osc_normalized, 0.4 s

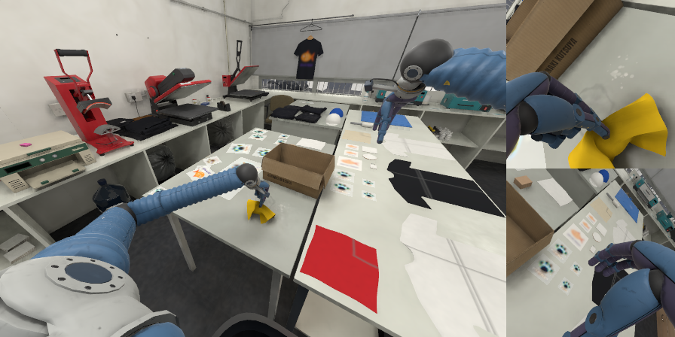R 780 -62 429, 0 0 -100, 100 0 0, 116, tips 15 -27 139, 23 111 142, 6 111 142, -11 112 137. L 616 307 57, -7 1 -100, -99 11 7, 0, tips 17 -36 144, 15 -50 144, 6 -35 69, -9 -36 58. Camera 80 46 649, 73 41 -54, 49 -87 -1

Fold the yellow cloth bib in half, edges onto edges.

[0.002, 0.004, -0.001, 0.000, 0.000, 0.000, -1.00, 0.000, 0.000, 0.000, 0.000, 0.000, 0.000, 0.000, 0.000, 0.000, 0.000, 0.000, 0.000, -0.008, 0.005, 0.032, 0.000, -0.028, 0.000, 1.00, 0.000, 0.000, 0.000, 0.000, 0.000, 0.000, 0.001, -0.004, -0.007, 0.000, 0.000, 0.000]
